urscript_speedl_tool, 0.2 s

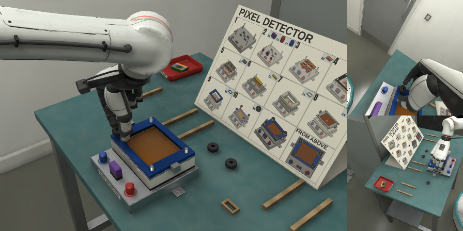R -134 516 663, 1 100 0, -50 0 86, 22, tips 21 36 177, 22 97 178, 9 62 105, -14 57 93, -30 55 85. Base. Camera 611, -1 59 81, 100 2 0

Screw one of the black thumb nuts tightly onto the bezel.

speedl(in_tool([0.001, -0.002, 0.001, 0.01, 0.00, -0.01]), a=5)
rq_move(220)
set_thumb([-0.001, 0.017, 0.000])
set_index([-0.002, -0.008, 0.000])
set_middle([0.000, 0.000, 0.000])
set_ring([0.000, 0.000, 0.000])
set_little([0.000, 0.000, 0.000])
set_base([0.000, 0.000, 0.00])
